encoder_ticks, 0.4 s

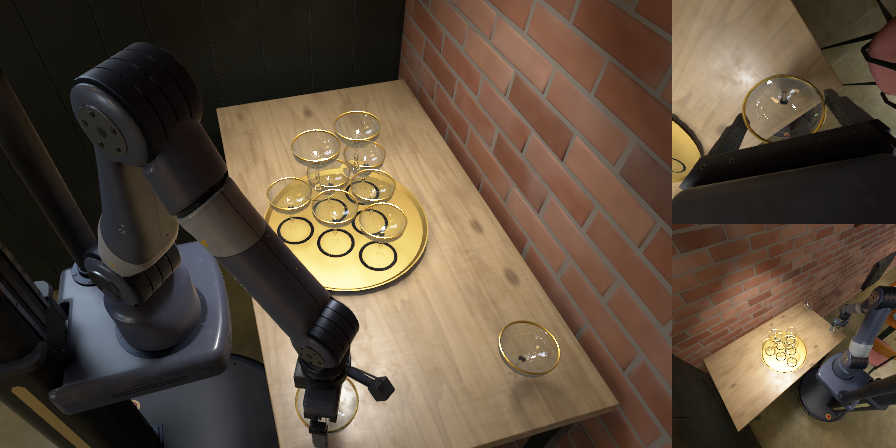R joints 45 28 110 0 42 -20, 307 -245 112, 0 0 -100, -42 -91 0, 110. Torso joints 515. Base. Camera 235 -555 888, 18 64 -74, 96 -28 -1
2558,2368,3296,2049,2531,1822,110,515,0,0,2048

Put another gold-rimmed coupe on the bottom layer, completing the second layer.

2559,2369,3297,2049,2529,1821,108,515,0,0,2048
